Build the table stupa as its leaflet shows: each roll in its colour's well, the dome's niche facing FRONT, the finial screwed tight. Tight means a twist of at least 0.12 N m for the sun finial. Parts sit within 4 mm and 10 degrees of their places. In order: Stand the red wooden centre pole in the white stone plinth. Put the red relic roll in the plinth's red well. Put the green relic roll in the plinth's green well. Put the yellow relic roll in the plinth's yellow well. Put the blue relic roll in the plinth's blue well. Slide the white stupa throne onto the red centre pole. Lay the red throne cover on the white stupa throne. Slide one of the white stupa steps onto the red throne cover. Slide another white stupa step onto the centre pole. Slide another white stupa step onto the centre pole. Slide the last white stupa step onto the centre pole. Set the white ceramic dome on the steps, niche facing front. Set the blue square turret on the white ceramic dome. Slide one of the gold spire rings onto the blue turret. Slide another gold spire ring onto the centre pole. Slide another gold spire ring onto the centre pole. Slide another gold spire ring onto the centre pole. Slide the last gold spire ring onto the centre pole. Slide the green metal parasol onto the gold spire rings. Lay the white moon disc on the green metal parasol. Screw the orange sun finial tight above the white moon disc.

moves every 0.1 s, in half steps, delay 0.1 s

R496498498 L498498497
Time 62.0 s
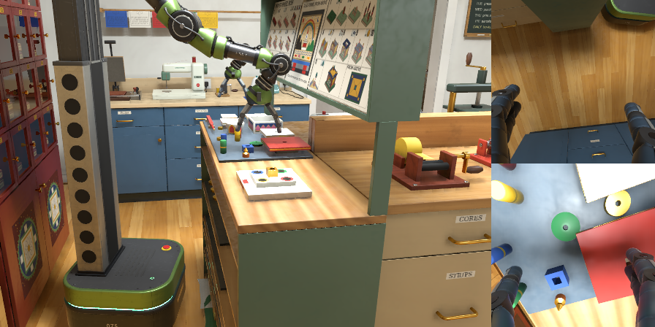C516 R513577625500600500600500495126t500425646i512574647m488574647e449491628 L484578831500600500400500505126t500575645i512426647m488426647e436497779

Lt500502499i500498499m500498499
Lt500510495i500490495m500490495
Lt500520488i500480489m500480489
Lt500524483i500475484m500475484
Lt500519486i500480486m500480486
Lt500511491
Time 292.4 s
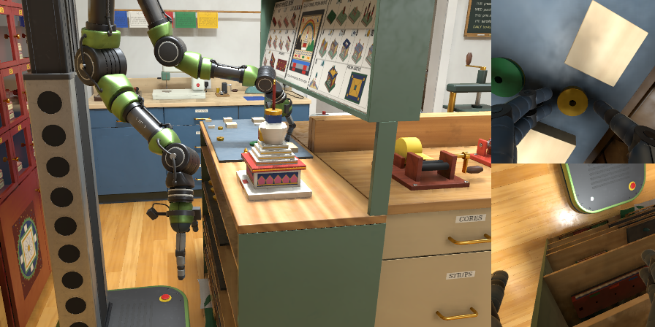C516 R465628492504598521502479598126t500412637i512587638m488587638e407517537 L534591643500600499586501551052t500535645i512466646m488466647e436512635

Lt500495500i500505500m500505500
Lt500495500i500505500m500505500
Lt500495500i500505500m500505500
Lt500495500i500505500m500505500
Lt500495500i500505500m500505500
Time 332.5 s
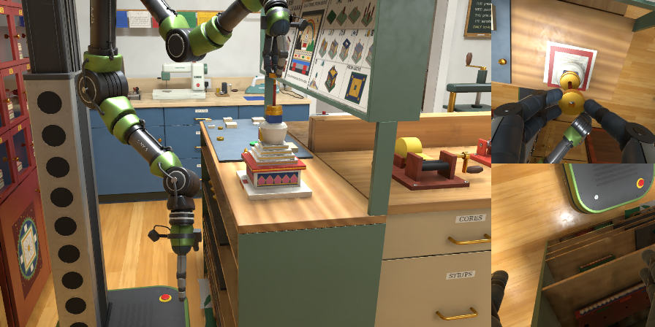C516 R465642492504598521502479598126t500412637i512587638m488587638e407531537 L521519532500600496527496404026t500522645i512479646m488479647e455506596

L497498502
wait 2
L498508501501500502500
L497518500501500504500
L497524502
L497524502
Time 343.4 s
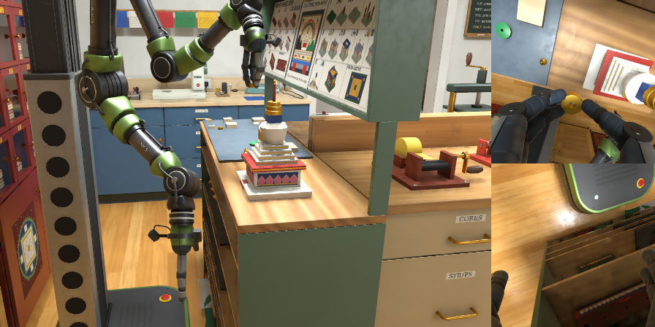C516 R465642492504598521502479598126t500412637i512587638m488587638e407531537 L507530570500600500535500406019t500519645i512483646m488482647e438524617

L545440385
L547444381
L545454387
L540468398
L531488418
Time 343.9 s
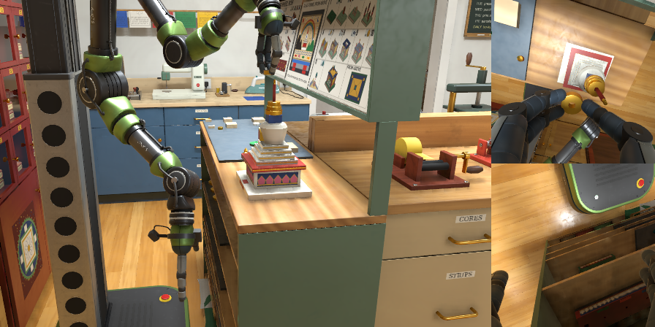C516 R465642492504598521502479598126t500412637i512587638m488587638e407531537 L517519545499600500535501406019t500519645i512483646m488482647e452511601

L520508444
L508516468
hold
L498506497
hold
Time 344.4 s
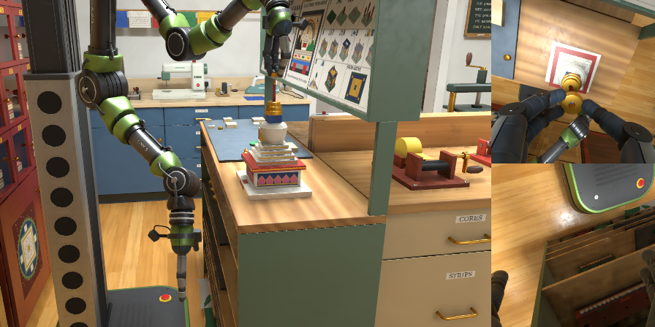C516 R465642492504598521502479598126t500412637i512587638m488587638e407531537 L522519532500600500535500406019t500519645i512483646m488482647e455505595

hold
hold
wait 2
L496496505
hold
hold
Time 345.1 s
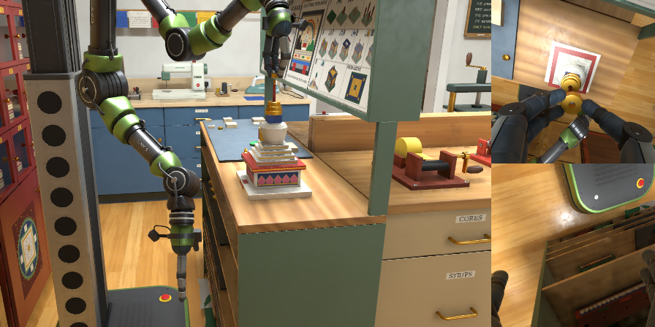C516 R465642492504598521502479598126t500412637i512587638m488587638e407531537 L522519532500600500535500406019t500519645i512483646m488482647e455505595

hold
hold
L494500502500500507500
L491502502501500512500
L491508502
L494514502
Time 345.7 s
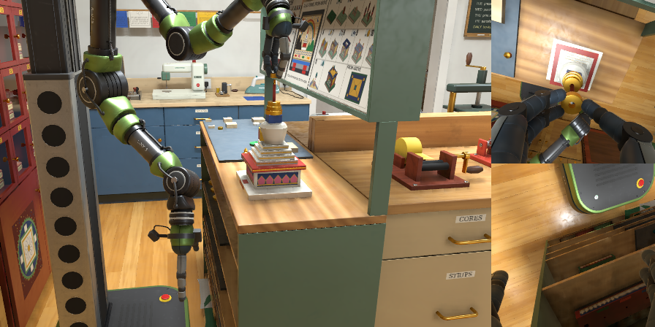C516 R465642492504598521502479598126t500412637i512587638m488587638e407531537 L521520533496600500535502406019t500519645i512483646m488482647e456504595

L494518502
L494520502
L496524501
L496530501
L496540501
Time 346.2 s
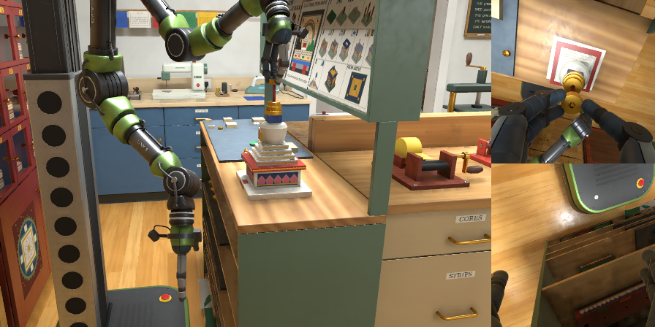C516 R465642492504598521502479598126t500412637i512587638m488587638e407531537 L520524532495600501535502406019t500519645i512483646m488482647e455505595

L494548502
L494546502
L494538505
L495524504
L497514502t500494498i500505498m500506498
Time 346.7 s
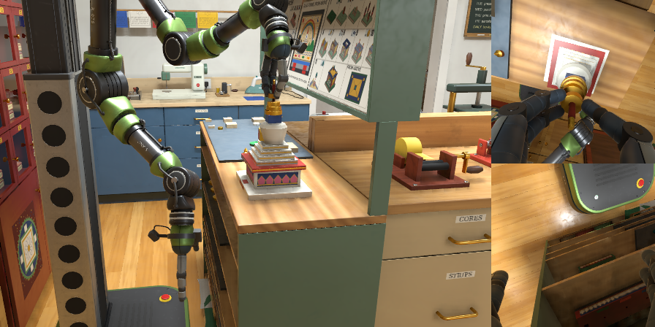C516 R465642492504598521502479598126t500412637i512587638m488587638e407531537 L520533533495600501535502406019t500519645i512483646m488482647e452508597

L497506502t500498500i500502500m500502500
Lt500501500i500499500m500499500
Lt500502500i500498500m500498500
Lt500503500i500496500m500496500
Lt500504500i500495500m500495500
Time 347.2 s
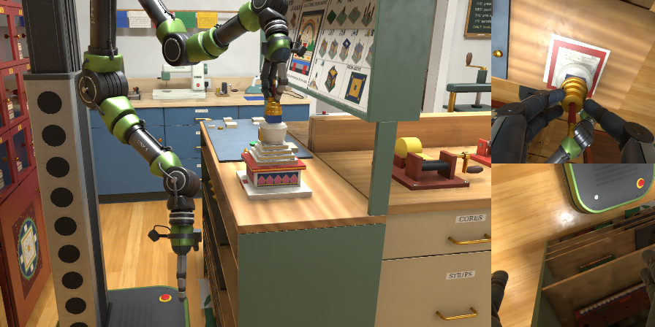C516 R465642492504598521502479598126t500412637i512587638m488587638e407531537 L520535533495600501535502406023t500521645i512481647m488481647e452509598

Lt500508500i500492500m500492500
Lt500506500i500493500
hold
hold
hold
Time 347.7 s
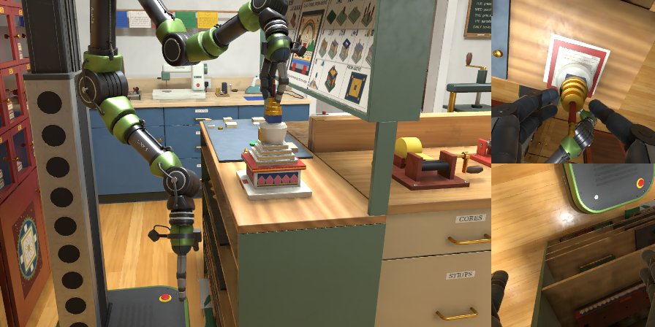C516 R465642492504598521502479598126t500412637i512587638m488587638e407531537 L520535533495600501535502406039t500529645i512472647m488473647e452509598

hold
L497472502
L498444504
L496410505502500499500
L494396512502502496500
L490410540507508490500
L484442575514514482500t500499500i500501500m500501500
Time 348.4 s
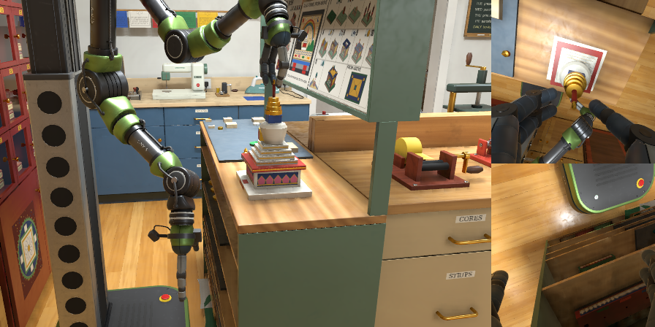C516 R465642492504598521502479598126t500412637i512587638m488587638e407531537 L520523533496600501535502406039t500529645i512472647m488472647e454506596

L478482605522520473500
L473510619532528466500
L472526618538534461500
L474534608542538460500m500501500
L472538602546540462500t500499500i500501500
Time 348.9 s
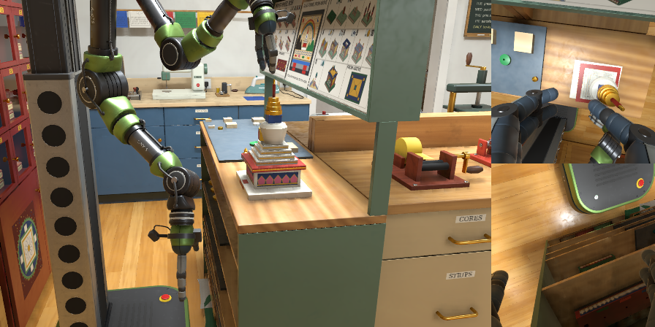C516 R465642492504598521502479598126t500412637i512587638m488587638e407531537 L517518553517597515521511403038t500528645i512473647m488473647e448514602

L470540599549542465500
L470540599550542469500t500496499i500503499m500503499
L473540599551542474500t500499500i500501500m500501500
L473540599551544478500i500501500
L471542598553544480500
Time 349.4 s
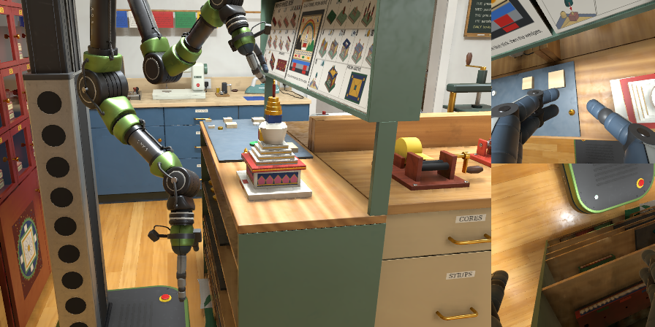C516 R465642492504598521502479598126t500412637i512587638m488587638e407531537 L513525572545582534501537407034t500526645i512475646m488475646e431525613

L469546597553546484500
L467548598554546489500
L467546598554546494500
L467544596552546498500
L467544591552548503500
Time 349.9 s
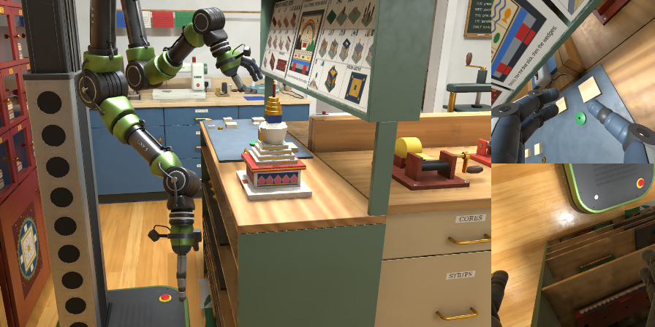C516 R465642492504598521502479598126t500412637i512587638m488587638e407531537 L508535595570559542478572435034t500526645i512475646m488475647e412532628

L464544591552548505500
L463544589551548511500
L461544590551548514500
L459544592549548518500
L461544593547548522500
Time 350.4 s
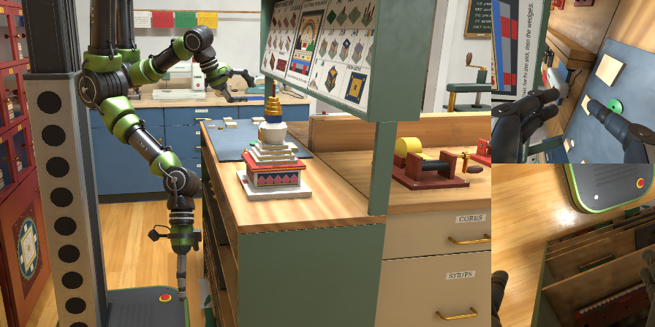C516 R465642492504598521502479598126t500412637i512587638m488587638e407531537 L502543613580548535460587472034t500526645i512475646m488475647e394532640

L462544592545548526500
L465544592543548530500
L465544590540548532500
L468542590538548536500
L470542589535546539500
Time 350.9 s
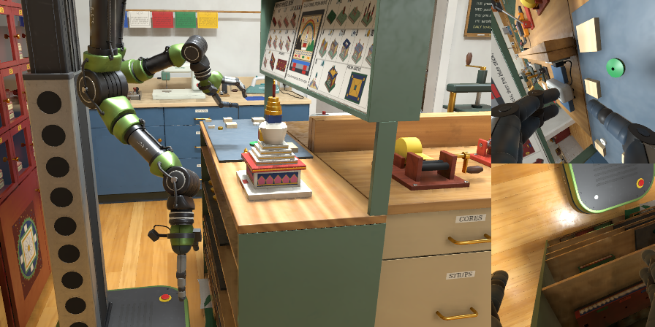C516 R465642492504598521502479598126t500412637i512587638m488587638e407531537 L495553634582553521443579522034t500526645i512475646m488475647e379530642

L468542590533546543500
L468540590530544545500
L470538589527544548500
L473538589523544550500
L475538592522544551500
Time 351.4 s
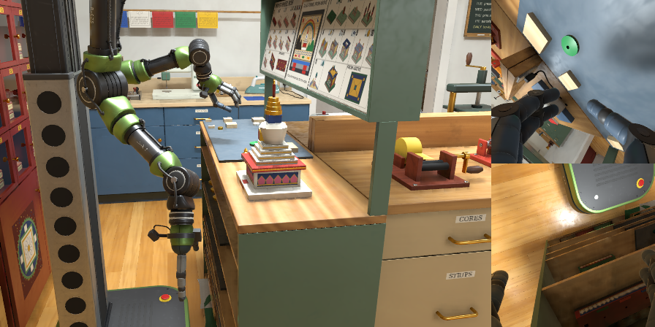C516 R465642492504598521502479598126t500412637i512587638m488587638e407531537 L489563653568573509437551559034t500526645i512475646m488475647e377530635

L475538595519542554500
L475538595515542556500
L473538594512540559500
L475538595509540558500
L474542603504538558500
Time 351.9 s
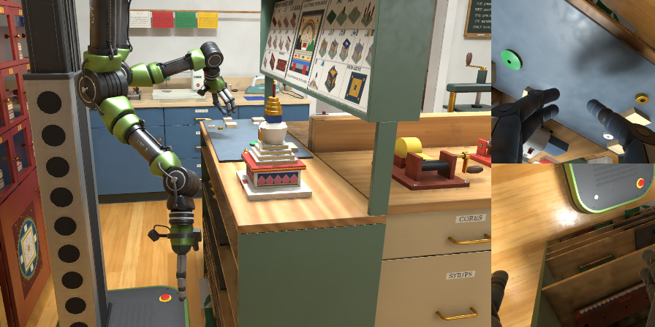C516 R465642492504598521502479598126t500412637i512587638m488587638e407531537 L483571672538593503446519582034t500526645i512475646m488475647e390532632

L472546612501534554500
L471548610500526543500
L472546602500518530500
L476538581501510517500
L481528560
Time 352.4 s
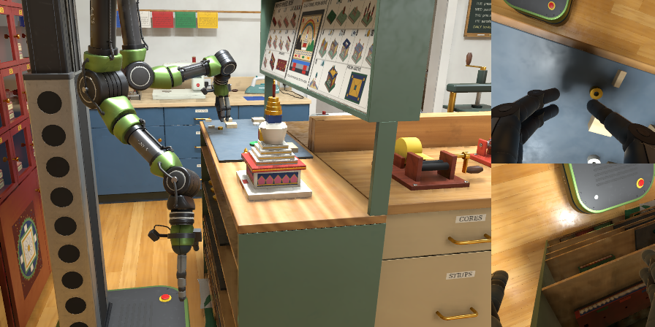C516 R465642493504598521502479598126t500412637i512587638m488587638e407531537 L477582694504600499463502593034t500526645i512475646m488475647e405533637

L488514534502502503500
L492506516
hold
hold
hold
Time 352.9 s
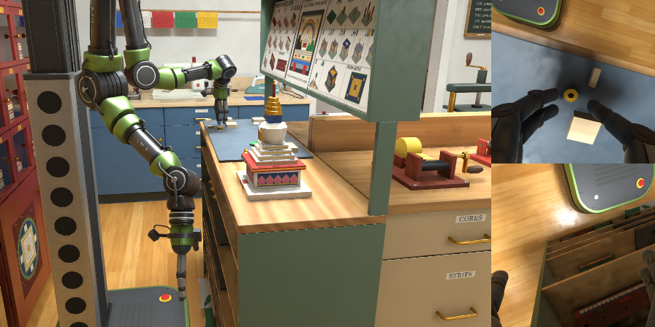C516 R465642493504598521502479598126t500412637i512587638m488587638e407531537 L474585702499600499465500594034t500526645i512475646m488475647e408533639

hold
hold
L500498497
L501500494
hold
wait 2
